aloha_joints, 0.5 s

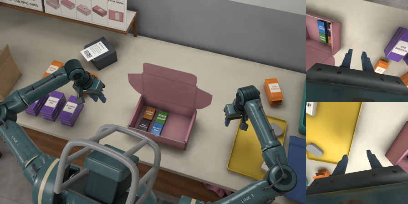R joints 95 48 -87 82 93 -92 7, 541 -286 105, 7 5 -100, -46 89 2, 57. L joints 103 64 -88 107 104 -86 45, 454 257 149, 14 -24 -96, 2 97 -24, 28. Torso joints 255. Base. Camera -224 -235 1305, 52 20 -83, 32 -95 -3
[1.805, 1.111, -1.542, 1.865, 1.818, -1.497, 0.778, 0.26, 1.665, 0.845, -1.518, 1.439, 1.622, -1.614, 0.119, 0.52, 0.255, 0.000, 0.000, 0.000]

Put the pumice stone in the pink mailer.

[1.804, 1.111, -1.543, 1.865, 1.818, -1.496, 0.778, 0.26, 1.612, 0.823, -1.482, 0.904, 1.592, -1.577, -0.644, 0.50, 0.256, 0.000, 0.000, 0.000]
